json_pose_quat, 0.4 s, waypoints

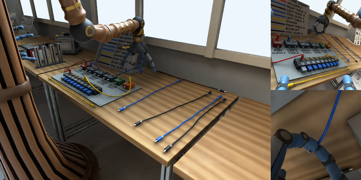R 630 -153 78, 0 0 -100, 96 27 0, 0, tips 0 -9 166, 122 0 174, 0 9 166, -121 0 174. L 123 297 244, 84 -55 1, -19 -26 95, 195, tips 0 110 179, 110 0 179, 0 -109 179, -109 0 179. Camera -220 -1006 505, 63 64 -44, 72 -70 0
{"right": {"position": [0.630, -0.153, 0.078], "rotation": [0.000, 0.603, 0.798, 0.001], "gripper": 0.000, "thumb": [0.000, -0.009, 0.166], "index": [0.122, 0.000, 0.174], "middle": [0.000, 0.009, 0.166], "ring": [-0.121, 0.000, 0.174]}, "left": {"position": [0.123, 0.297, 0.244], "rotation": [0.562, 0.664, 0.229, 0.437], "gripper": 0.195, "thumb": [0.000, 0.110, 0.179], "index": [0.110, 0.000, 0.179], "middle": [0.000, -0.109, 0.179], "ring": [-0.109, 0.000, 0.179]}}

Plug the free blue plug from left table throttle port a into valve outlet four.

{"right": {"position": [0.631, -0.153, 0.078], "thumb": [0.000, -0.002, 0.160], "index": [0.121, -0.001, 0.174], "middle": [0.000, 0.000, 0.159]}, "left": {"middle": [0.000, -0.110, 0.179], "ring": [-0.110, 0.000, 0.179]}}
